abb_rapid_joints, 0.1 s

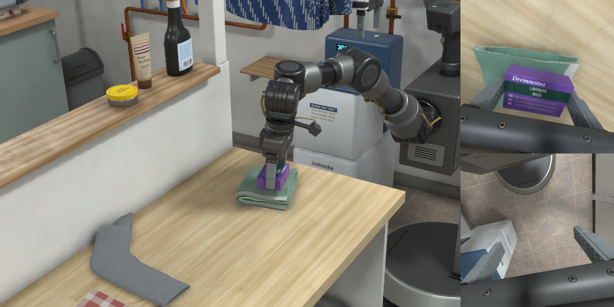R joints 159 -6 -121 67 67 106 -57, 312 51 207, 0 0 -100, 0 100 0, 110. L joints 170 42 116 49 -39 84 86, 197 831 61, 8 2 -100, -28 96 0, 88. Torso joints 369. Camera -604 2133 879, 52 -73 -44, -82 -57 -4
T_ROB_R: MoveAbsJ [158.8,-5.8,-121.1,67.2,66.5,106.5,-56.6], vmax, fine, tool0;
T_ROB_R: g_MoveTo 110.0;
T_ROB_L: MoveAbsJ [169.8,41.7,116.5,49.4,-39.4,84.3,86.0], vmax, fine, tool0;
T_ROB_L: g_MoveTo 88.3;
Set_torso [369.4];

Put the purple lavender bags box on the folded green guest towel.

T_ROB_R: MoveAbsJ [158.8,-5.7,-120.9,67.2,66.3,106.7,-56.7], vmax, fine, tool0;
T_ROB_L: MoveAbsJ [169.4,42.5,116.3,47.8,-42.0,84.9,83.6], vmax, fine, tool0;
T_ROB_L: g_MoveTo 83.9;
Set_torso [368.3];
